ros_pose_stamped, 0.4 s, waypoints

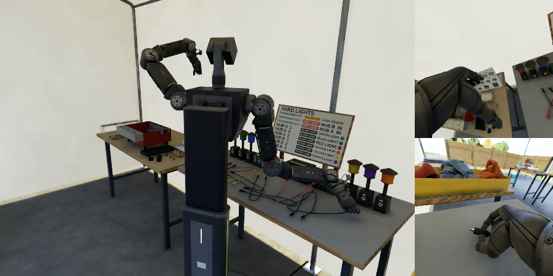R 137 -673 857, 15 -53 -83, -95 -32 4, 3, tips 14 26 91, 16 45 93, 6 38 52, -8 36 47, -18 35 43. L 480 305 1465, 0 0 -100, -100 0 0, 81, tips 13 10 103, 18 -89 104, 3 -90 105, -11 -90 102, -24 -88 86. Base. Camera -1211 -461 1570, 89 37 -28, 38 -92 0
right_pose: {position: {x: 0.1375, y: -0.6731, z: 0.8574}, orientation: {x: 0.781, y: -0.554, z: 0.224, w: 0.182}}
right_gripper: {position: 0.0032}
right_thumb: {thumb_x: 0.0138, thumb_y: 0.0257, thumb_z: 0.0908}
right_index: {index_x: 0.0164, index_y: 0.0453, index_z: 0.0927}
right_middle: {middle_x: 0.0057, middle_y: 0.0376, middle_z: 0.0524}
right_ring: {ring_x: -0.0081, ring_y: 0.0358, ring_z: 0.0467}
right_little: {little_x: -0.0179, little_y: 0.0348, little_z: 0.0427}
left_pose: {position: {x: 0.4797, y: 0.3054, z: 1.4649}, orientation: {x: 0.707, y: -0.707, z: 0.000, w: 0.001}}
left_gripper: {position: 0.0806}
left_thumb: {thumb_x: 0.0127, thumb_y: 0.0104, thumb_z: 0.1033}
left_index: {index_x: 0.0177, index_y: -0.0891, index_z: 0.1042}
left_middle: {middle_x: 0.0033, middle_y: -0.0895, middle_z: 0.1052}
left_ring: {ring_x: -0.0106, ring_y: -0.0901, ring_z: 0.1021}
left_little: {little_x: -0.0236, little_y: -0.0879, little_z: 0.0857}
base: {forward: 0.0000, left: 0.0000, turn_left: 0.000}

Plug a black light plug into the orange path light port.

right_pose: {position: {x: 0.1553, y: -0.7014, z: 0.8606}, orientation: {x: 0.841, y: -0.459, z: 0.234, w: 0.162}}
right_gripper: {position: 0.0000}
right_thumb: {thumb_x: 0.0152, thumb_y: 0.0351, thumb_z: 0.0864}
right_index: {index_x: 0.0177, index_y: 0.0351, index_z: 0.0863}
right_middle: {middle_x: 0.0057, middle_y: 0.0377, middle_z: 0.0524}
right_ring: {ring_x: -0.0083, ring_y: 0.0353, ring_z: 0.0470}
right_little: {little_x: -0.0174, little_y: 0.0340, little_z: 0.0434}
left_pose: {position: {x: 0.4799, y: 0.3052, z: 1.4647}, orientation: {x: 0.707, y: -0.707, z: 0.000, w: 0.000}}
base: {forward: 0.0004, left: 0.0001, turn_left: 0.000}
